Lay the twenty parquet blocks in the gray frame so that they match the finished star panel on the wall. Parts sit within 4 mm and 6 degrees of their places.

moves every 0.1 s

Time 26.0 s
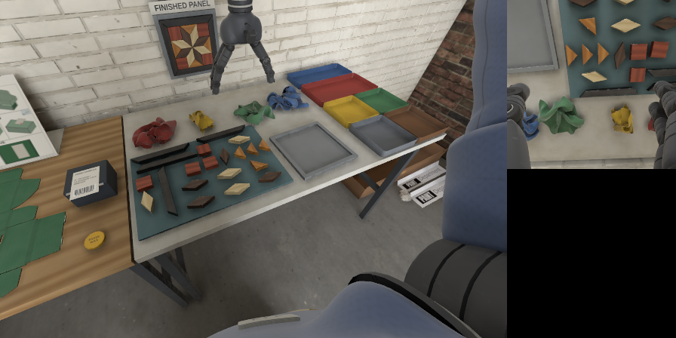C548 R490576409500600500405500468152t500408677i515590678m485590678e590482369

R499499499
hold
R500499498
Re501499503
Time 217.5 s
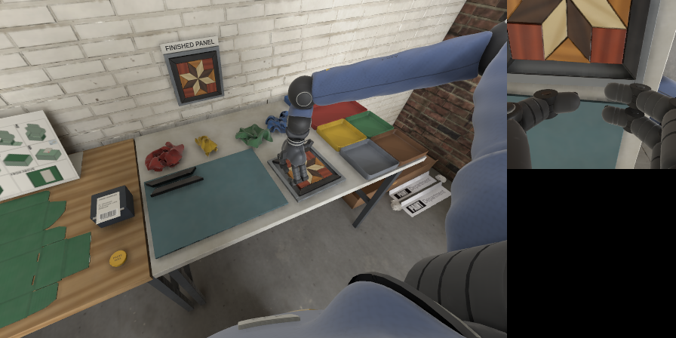C548 R531665389501600500545500411026t500475659i515524660m485524661e630538368

R434499499e444499534
R433498498e442500531
R434498499500501501500e442501527
R434497499e443502523
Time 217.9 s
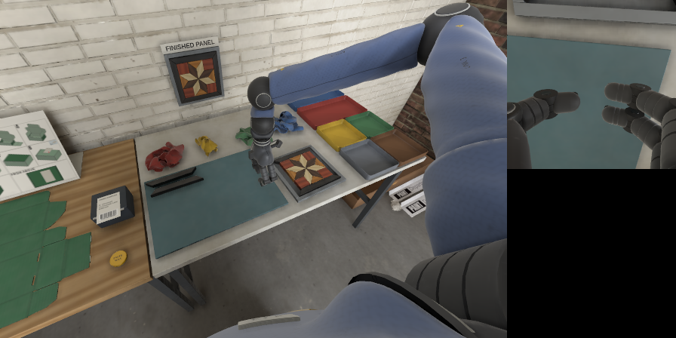C548 R502665389501600500544499410026t500475659i515524660m485524661e604537382

R435497498e441503520
R436497497e442503517
R436498497e442503514
R436501497e441506511
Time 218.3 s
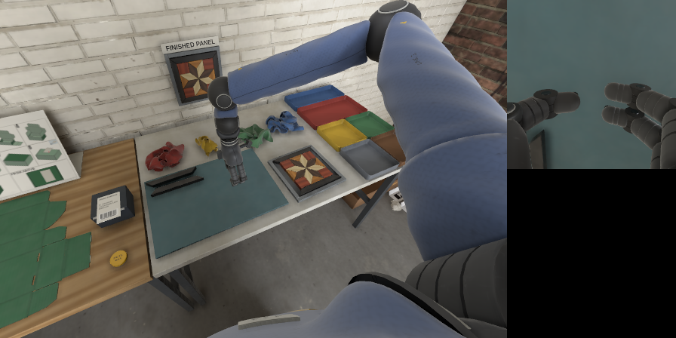C548 R474664388501600499544499410026t500475659i515524660m485524661e577537390

R434499499501501501500e439506508
R435498499e440506505
R435497499e440505502
R434498498e439505499
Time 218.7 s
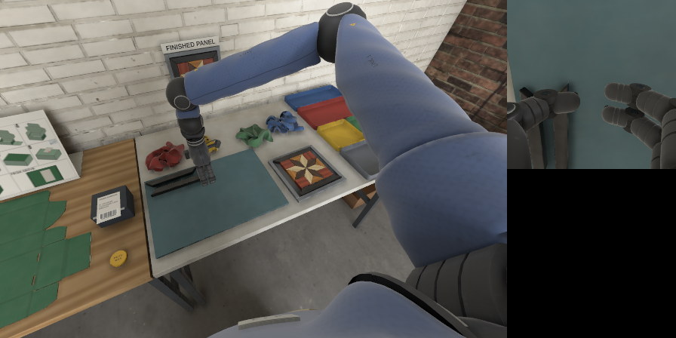C548 R446664388500600500544499410026t500475659i515524660m485524661e549539392

R436501499
R440505499500501500500
R452511498
R465514498501500501500
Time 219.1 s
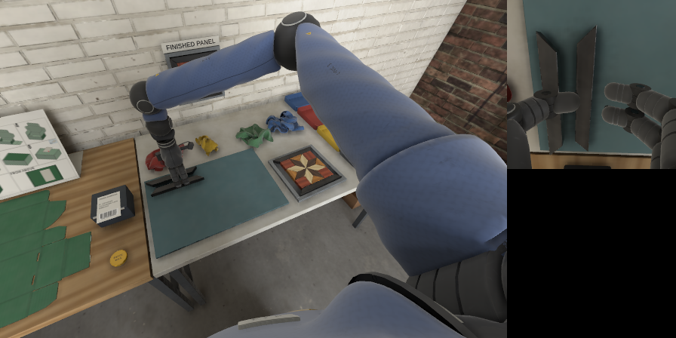C548 R423667387501600499543498410026t500475659i515524660m485524661e525542389

R479513498
R491511499
R497507498
R499503499
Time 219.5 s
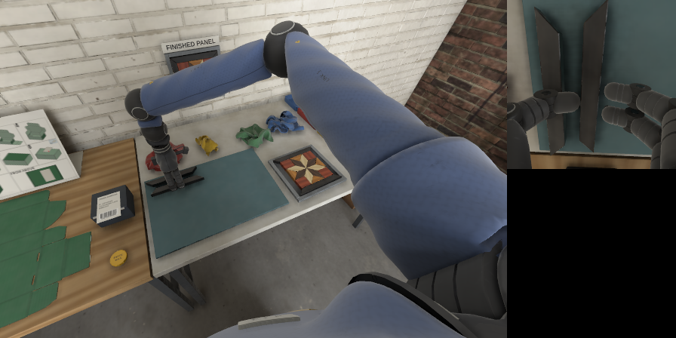C548 R418672387500600499543499410026t500475659i515524660m485524661e519547388

R499500499
hold
hold
hold
R500504499
